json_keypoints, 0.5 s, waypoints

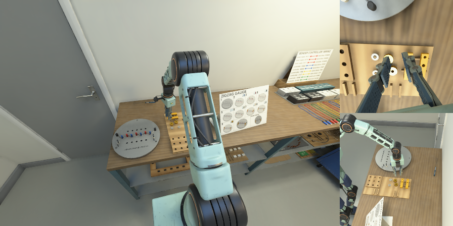R 602 8 84, 0 0 -100, 96 29 0, 29. Base. Camera 1 119 694, 71 -15 -69, -20 -98 0
{"arm": {"points": [602.2, 7.3, 203.6, 578.2, 0.5, 83.7, 625.1, 14.6, 83.5]}, "base": [0.0, 0.0, 0.000]}

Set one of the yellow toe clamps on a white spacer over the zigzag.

{"arm": {"points": [632.1, -24.6, 191.3, 608.2, -25.0, 71.2, 657.2, -25.2, 71.4]}, "base": [-0.1, 0.0, 0.000]}
